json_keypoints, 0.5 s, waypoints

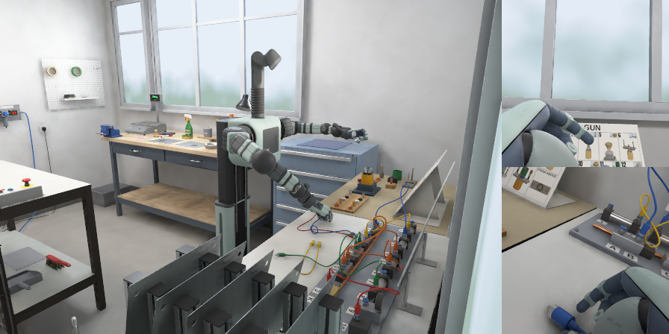R 433 -28 16, -1 49 -87, 100 3 1, 13, tips 13 21 104, 13 58 105, 5 36 62, -8 34 56. L 448 384 316, 55 -72 -41, -82 -36 -45, 16, tips 13 -19 104, 13 -60 105, 5 -36 62, -8 -33 56. Base. Camera 983 -1405 632, -55 80 -25, 82 57 -1
{"right": {"points": [434.2, -86.8, 120.9, 416.6, -28.4, 16.2, 449.9, -27.5, 16.4], "thumb": [12.7, 21.2, 104.3], "index": [13.1, 57.9, 104.8], "middle": [5.2, 36.4, 62.1], "ring": [-8.3, 34.1, 55.8]}, "left": {"points": [382.2, 470.5, 365.2, 433.5, 377.0, 307.4, 463.1, 390.1, 323.8], "thumb": [12.8, -19.2, 104.2], "index": [13.0, -59.5, 105.3], "middle": [5.2, -36.4, 62.3], "ring": [-8.3, -33.4, 55.8]}, "base": [0.0, 0.0, 0.000]}

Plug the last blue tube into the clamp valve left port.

{"right": {"points": [417.7, -79.7, 121.4, 409.9, -22.0, 15.0, 443.7, -27.9, 14.9], "thumb": [12.8, 21.0, 104.4], "index": [13.1, 58.0, 104.8], "middle": [5.1, 36.5, 61.4], "ring": [-8.3, 34.2, 55.8]}, "left": {"points": [382.2, 470.2, 365.5, 433.4, 376.8, 307.4, 463.1, 389.9, 323.9], "thumb": [13.0, -19.2, 104.2], "index": [12.9, -59.6, 105.3], "middle": [5.2, -36.5, 61.9], "ring": [-8.3, -33.3, 55.8]}}
